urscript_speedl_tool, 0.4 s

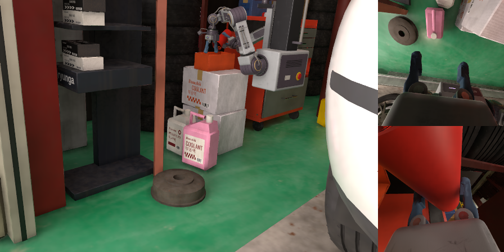R 263 157 2440, -59 -25 76, -23 -85 -46, 69. L 142 203 2004, 0 100 0, 75 0 66, 72. Base. Camera 923, 2 32 95, 100 -6 0

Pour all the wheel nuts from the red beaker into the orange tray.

speedl(in_tool([0.010, 0.023, -0.007, -0.13, 0.01, -0.24]), a=5) # right
rq_move(38) # right
speedl(in_tool([0.000, 0.000, 0.000, 0.00, 0.00, 0.00]), a=5) # left
rq_move(2) # left
set_base([0.000, 0.000, 0.000])
